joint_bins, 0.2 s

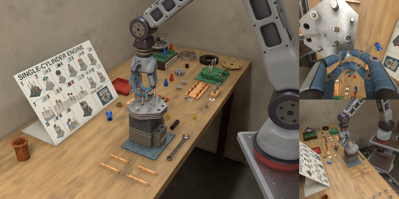R joints 30 22 110 0 48 -5, 721 -255 185, 1 0 -100, 90 -43 1, 7, tips 17 -12 145, 18 11 146, -18 5 145, -18 -4 145. Torso joints 399. Base. Camera 752 757 761, -4 -85 -52, -100 5 0

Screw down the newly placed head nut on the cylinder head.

128 129 127 129 130 121 13 128 123 130 128 136 132 128 137 132 128 120 132 128 128 128 128
